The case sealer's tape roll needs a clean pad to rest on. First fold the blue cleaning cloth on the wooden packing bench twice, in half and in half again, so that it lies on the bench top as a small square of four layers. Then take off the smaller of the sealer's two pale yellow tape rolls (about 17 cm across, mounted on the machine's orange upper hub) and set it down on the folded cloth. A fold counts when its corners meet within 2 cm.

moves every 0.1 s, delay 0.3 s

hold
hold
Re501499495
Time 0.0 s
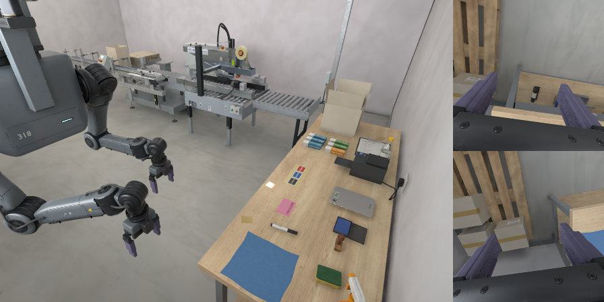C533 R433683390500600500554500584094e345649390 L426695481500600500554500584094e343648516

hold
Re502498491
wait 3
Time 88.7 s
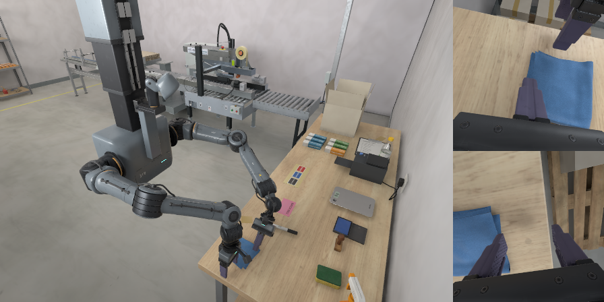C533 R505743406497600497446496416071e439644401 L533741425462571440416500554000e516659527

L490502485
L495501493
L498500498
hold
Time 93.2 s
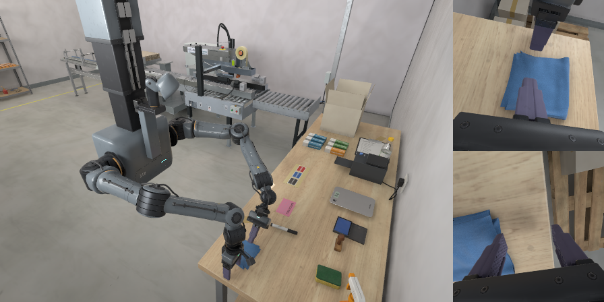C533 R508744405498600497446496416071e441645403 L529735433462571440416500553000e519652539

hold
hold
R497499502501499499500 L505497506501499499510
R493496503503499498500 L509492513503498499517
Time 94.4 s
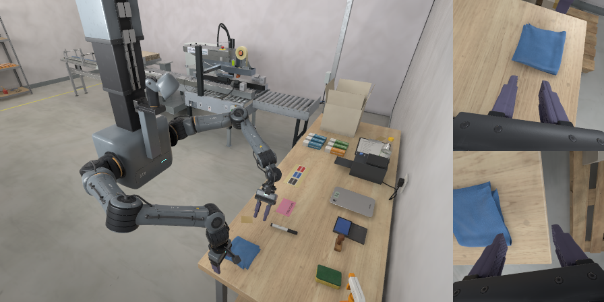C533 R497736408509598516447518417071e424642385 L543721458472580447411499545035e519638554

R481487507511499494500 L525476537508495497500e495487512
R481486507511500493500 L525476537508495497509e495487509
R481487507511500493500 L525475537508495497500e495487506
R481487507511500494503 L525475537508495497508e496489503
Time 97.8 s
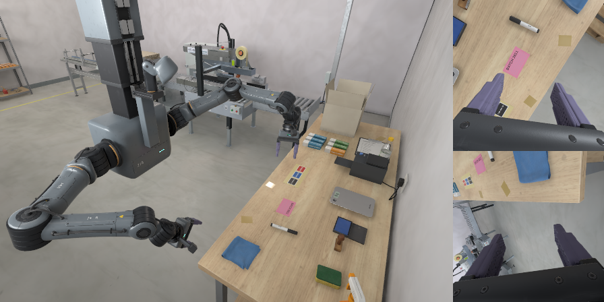C533 R471699417537571560463570439077e370633365 L575669510495597475402500520074e511600562

R500479500e500479500 L501479500e500479500
R500478500e500478500 L500478500e500478501
R500478500e500478500 L500478500e499478501
R500479500e500479500 L500479500e500479501
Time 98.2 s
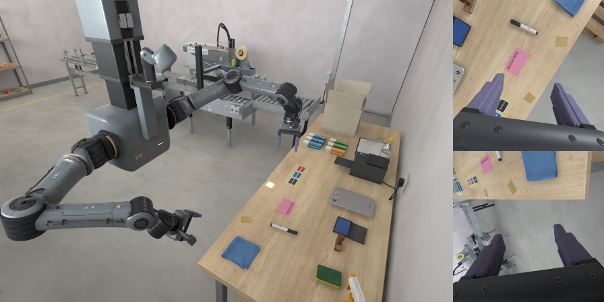C533 R471689417537571560463570439077e371623365 L576659510495597475402500520074e511590562

R500479500e500479500 L500479500e500479501
R500478500e500477500 L500478500e500478501
R500478500e500477500 L500478500e499478501
R500479501e500479500 L500479500e499479501
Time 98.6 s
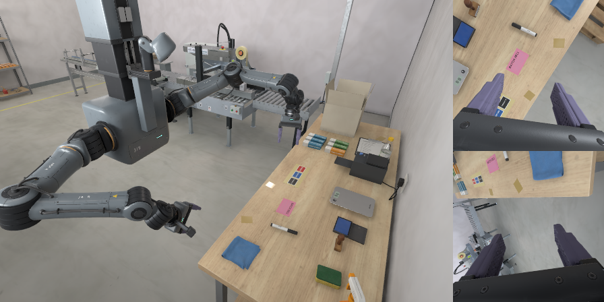C533 R471680417537571560463570439077e371614365 L576649510495597475402500521074e511581562

R500479501e501480500 L500479500e500479500
R500481500e501479500 L500480500e500480501
R500484499e501480500 L500484500e501481502
R500488500e501485500 L500489500e501486503
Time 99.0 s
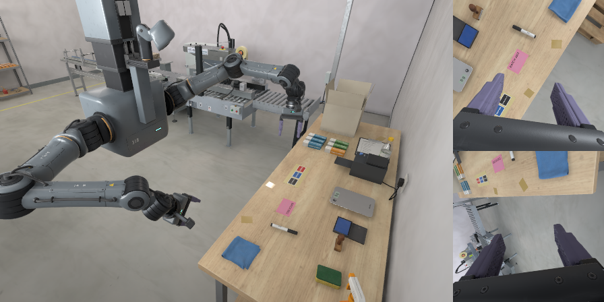C533 R471671417537571560463570439077e371604365 L576641510495597475402500520074e511571562

R500494500e501492500 L500494500e500493502
hold
hold
hold
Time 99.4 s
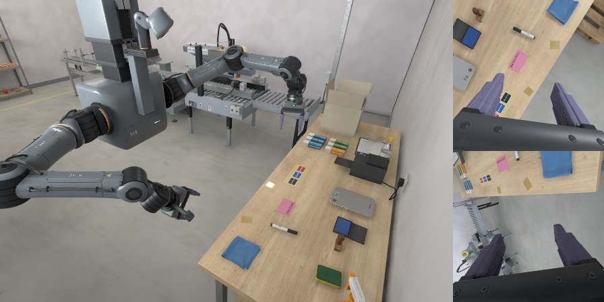C533 R471663417537571560463570439077e371596365 L576633510495597475402500521074e512563563

hold
hold
hold
B500503501
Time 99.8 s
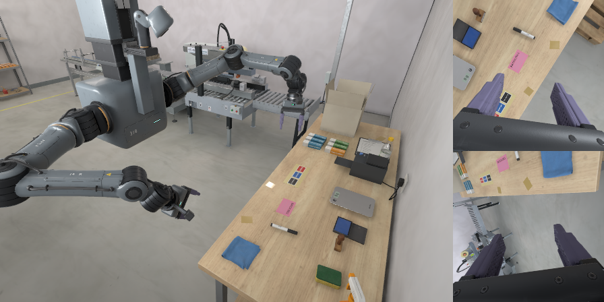C533 R471662417537571560463570439077e371595365 L576632510495597475402500520074e512563563

B499508503
B498513505
B498518506
B498522507
B497527508
B497531510
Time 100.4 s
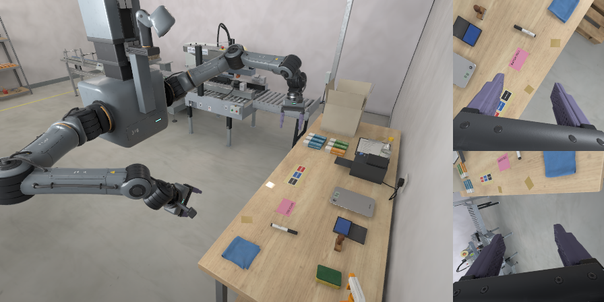C533 R473662420537571560463570439077e373595368 L577632514495597475402500520074e512563567

B496535511
B496538513
B495542514
B495546515
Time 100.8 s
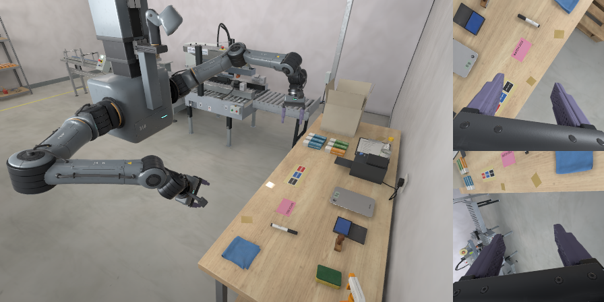C533 R480662433535571561465570438077e382595378 L582632529495597474401500517074e516563580

B494550516
B494553517
B494556519
B493558520
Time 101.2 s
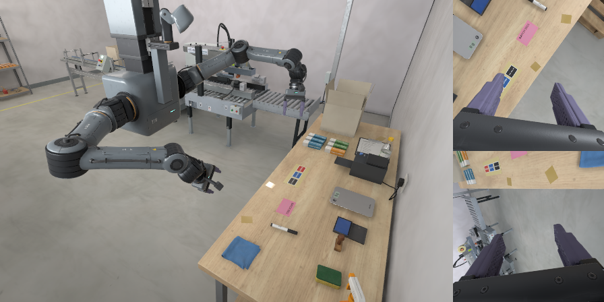C533 R491662454532571562468570437077e395595394 L588632554497597474401500513074e521563602

B493561520
B493564520
B492566521
B492568522
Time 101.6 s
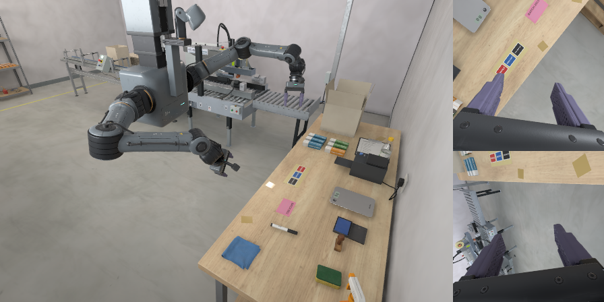C533 R503662478529571564471570435077e412595417 L595632584498597474400500508074e525563632

B491569523
B491570524
B491572524
B492573524
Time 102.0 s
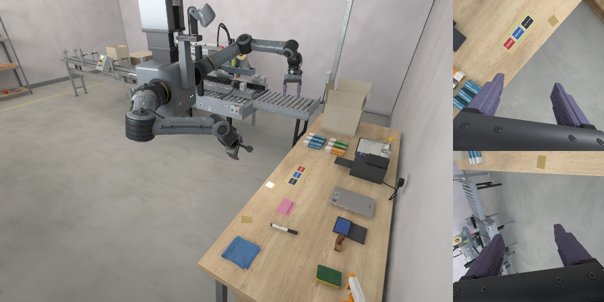C533 R518662516524571566476570433077e430595445 L602632628500597474400500501074e529563667

B492573524
B491572524
B491572524
B491573523
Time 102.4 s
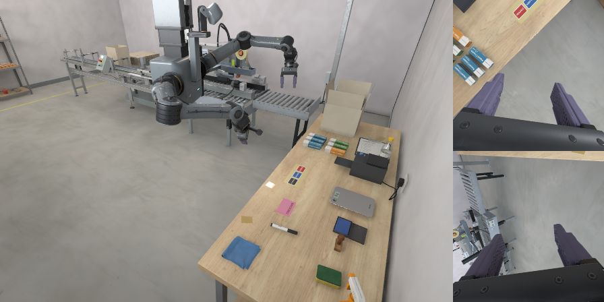C533 R530662555520571568481570432077e448595478 L606632673502597474400500493074e530563706

B491572523
B492571523
B492569523
B492568523
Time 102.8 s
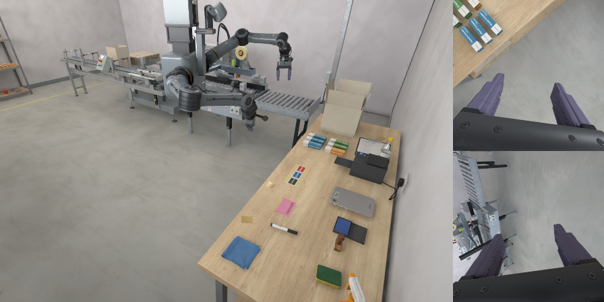C533 R540662595514571569486570430077e463595512 L606632718504597474401500486074e528563746

B492566522
B492564521
B493562520
B493560519
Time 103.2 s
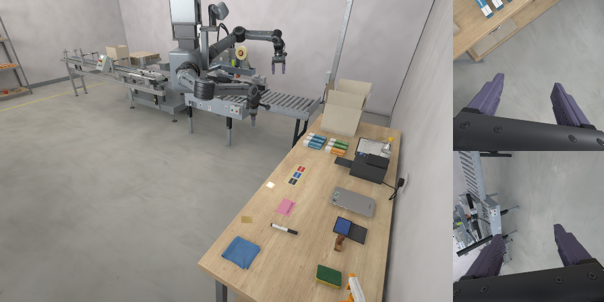C533 R546662634509571570491570430077e476595545 L604632761505597475402500479074e523563783

B493557519
B494553518
B495550516
B495547515
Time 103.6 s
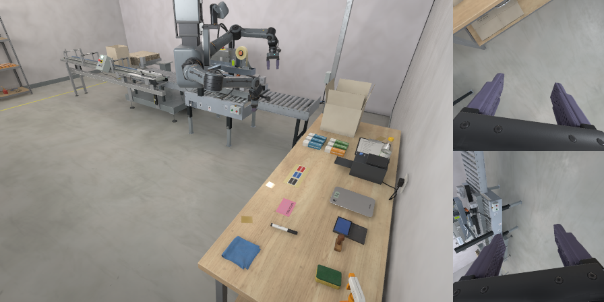C533 R549662669505571570495570429077e485595576 L599632799507597475404500473074e517563817

B495543514
B495539513
B496536512
B497532511
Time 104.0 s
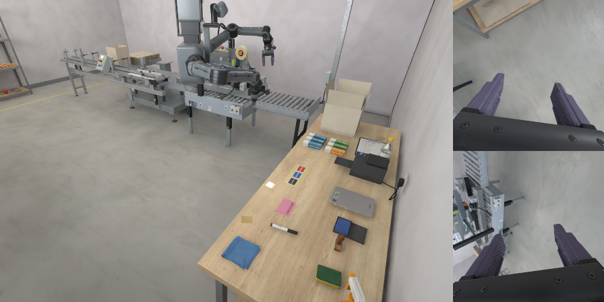C533 R550662697501571570499570429077e491595601 L593632830508597475405500468074e511563843

B497527509
B497522507
B498518506
B499514505
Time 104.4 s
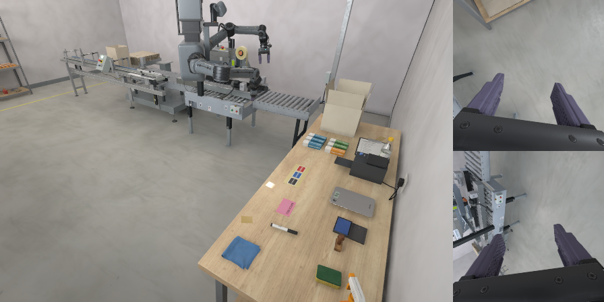C533 R550662718499571570502570429077e494595620 L587632853509597476407500464074e505563862

B499510503
B500505501
B501502501
B502504502
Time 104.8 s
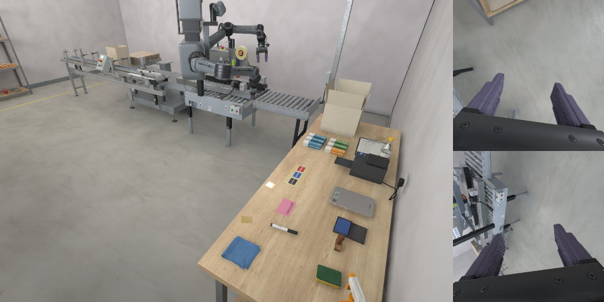C533 R549662728497571570503570429077e495595629 L584632863510597476407500462074e501563872

B504508503
B506512504
B509516506
B511521508
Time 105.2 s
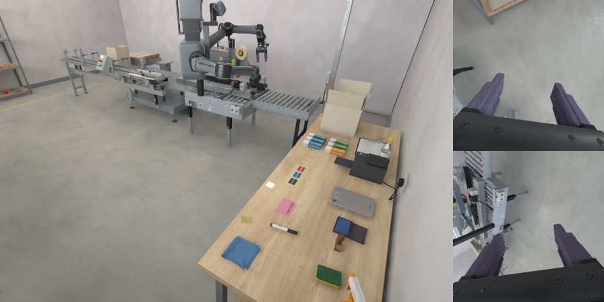C533 R550662730497571570503570429077e496595632 L584632866510597476408500462074e501562874

B513525510
B515528511
B517531512
B519535513
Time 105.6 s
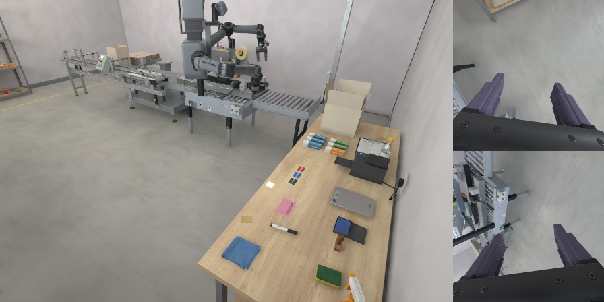C533 R554662740496571570505570429077e502595640 L585632876510597476408500460074e502563882

B521539515
B523542516
B524545517
B525548518
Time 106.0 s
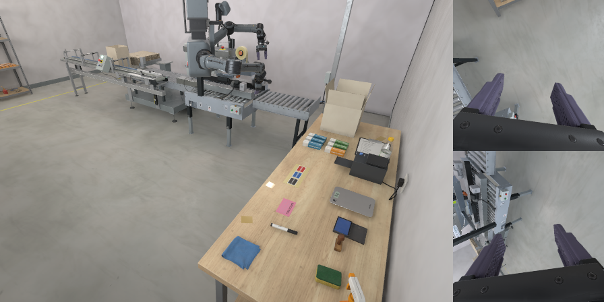C533 R561662758493571570507570429077e513595656 L588632896511597476410500457074e505563899

B527551519
B528553520
B529556521
B530558522
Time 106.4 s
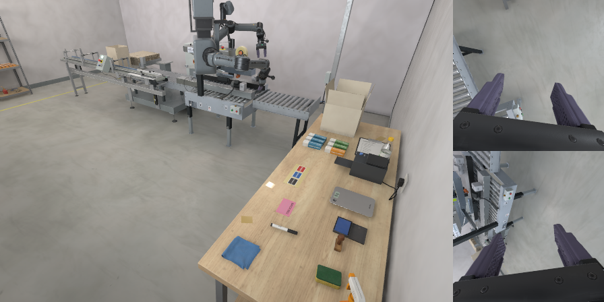C533 R571662786489571570511570430077e528595681 L590632924512597477412500452074e507563923

B531559523
B532561524
B533562524
B533564524
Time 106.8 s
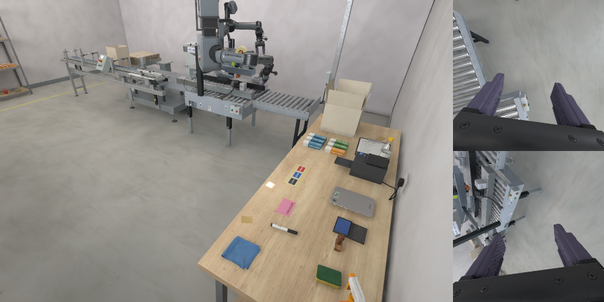C533 R580662820485571569516570431077e545595713 L591632959514597478416500446074e508563953

B533564524
R499500500 B534565524
B534565525
B534564525
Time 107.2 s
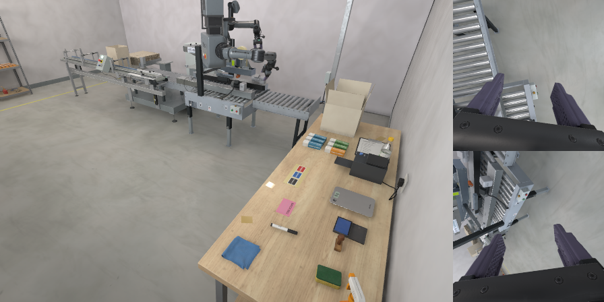C533 R589662859480571567521570432077e561595750 L589632999516597479420500440074e507563986

B534564525
B534564524
B533563524
B532562523
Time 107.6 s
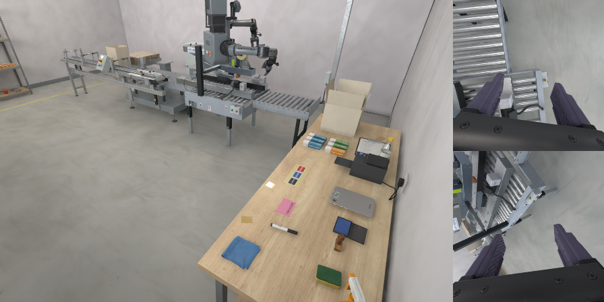C533 R594662900475571566526570434077e575595789 L583632999517597480425500434074e503562999

B532561523
B531559523
B530557522
B529555521
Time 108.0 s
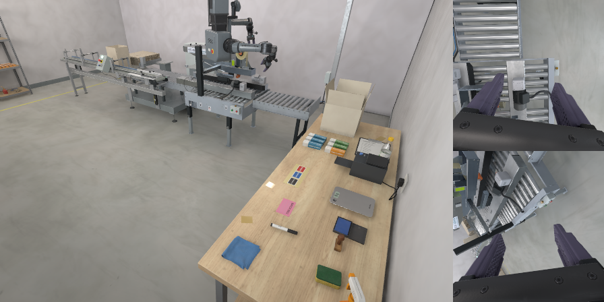C533 R597662941470571564531570436077e586595829 L576632999518597482430500429074e496563999

B528553520
B527551519
B525548518
B523544517
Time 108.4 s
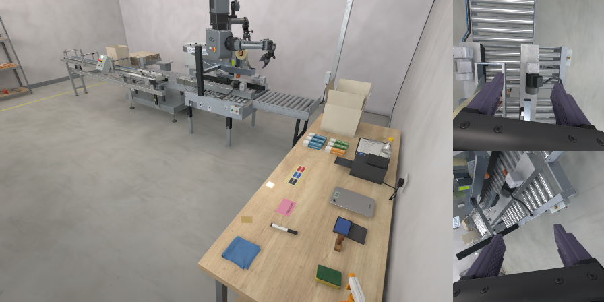C533 R596662974466571562535570438077e593595865 L567632999519597483434500425074e488563999

B522541516
B521538515
B519535513
B517531512
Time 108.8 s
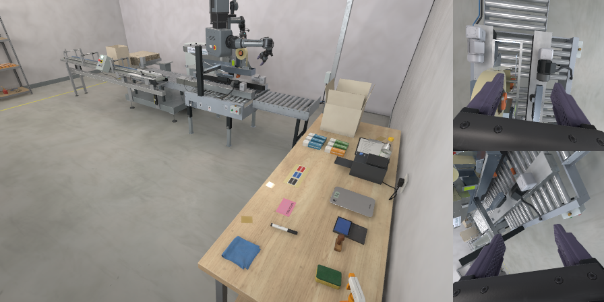C533 R594662999463571560538570440077e597595896 L557632999520597484439500421074e480563999

B514527510
B512523509
B511520507
B509516506
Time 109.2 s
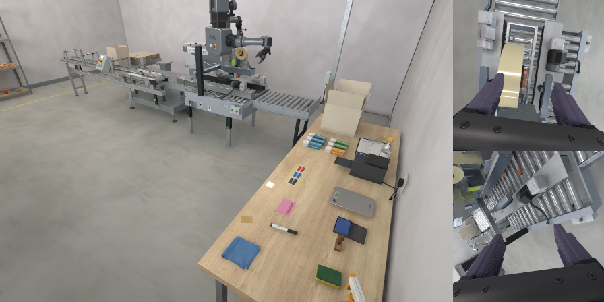C533 R591662999460571558541570442077e599595919 L547632999521597485443500418074e473563999

B503510505
B499505503
hold
hold
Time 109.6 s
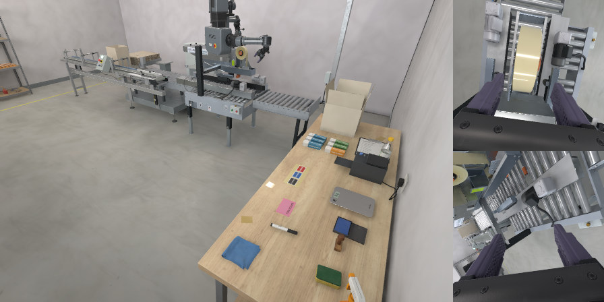C533 R589662999458571557542570443077e600595932 L542632999521597485444500417074e469563999

hold
hold
L502505499
L506511497
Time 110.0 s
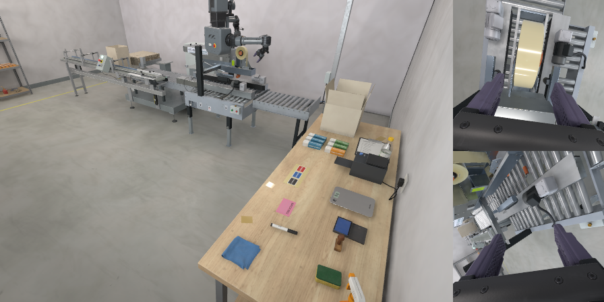C533 R588662999458571557543570443077e599595934 L540632999522597485445500417074e467563999

L509519495500499500500
L510525494
L509528495
L508528495
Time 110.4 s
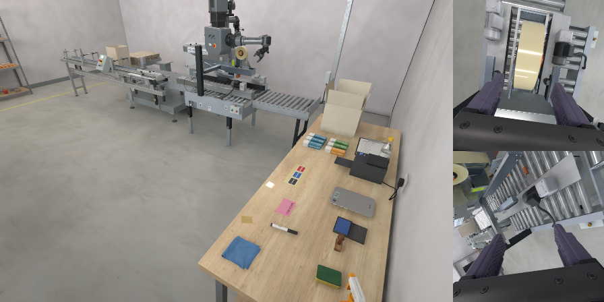C533 R588662999458571557543570443077e599595934 L541634999521597485445500417074e468564999

L507526496e500519507
L505523496
L503518498
L503511498
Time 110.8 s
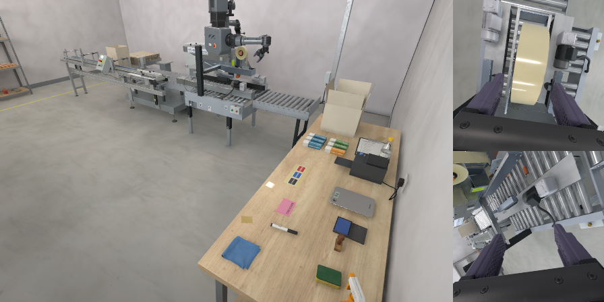C533 R588662999458571557543570443077e599595934 L545645999521597486446500416074e469570999

L502505499
L501501500
hold
L500500500500500500461
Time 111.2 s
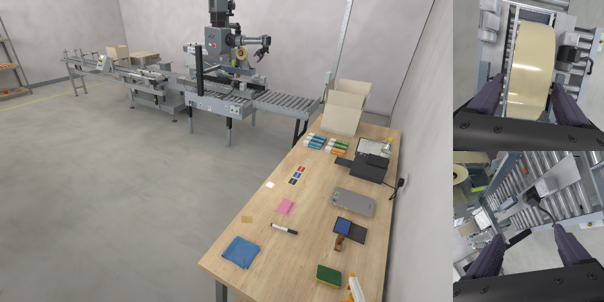C533 R588662999458571557543570443077e599595934 L547654999521597486446500416074e470575999

hold
hold
hold
hold
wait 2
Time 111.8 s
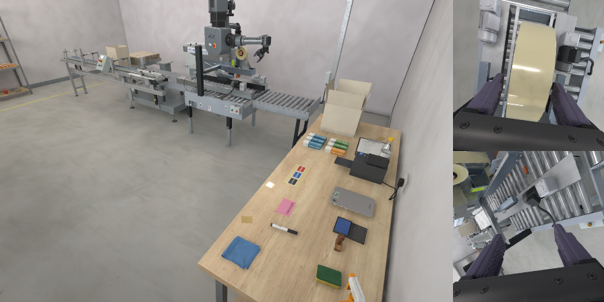C533 R588662999458571557543570443077e599595934 L547655999522597486446500416072e470575999

hold
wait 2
L497500496
L494500492
L490500486
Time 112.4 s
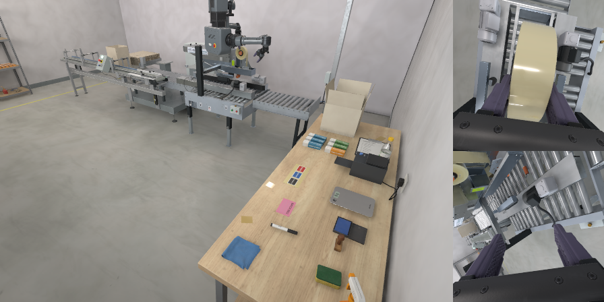C533 R588662999458571557543570443077e599595934 L547655999521597486446500416052e470575999

L488500481
L486500478
L484500477
L484500476499500500500
